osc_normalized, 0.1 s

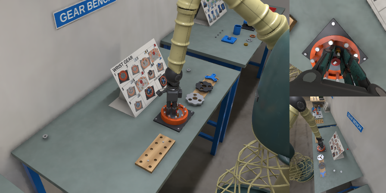R 567 -136 52, 0 0 -100, 15 -99 0, 27. Base. Camera 455 971 1019, 18 -76 -62, -98 -22 -1

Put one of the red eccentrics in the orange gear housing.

[0.003, 0.001, -0.008, 0.000, 0.000, 0.000, 0.63, 0.000, 0.000, 0.000]
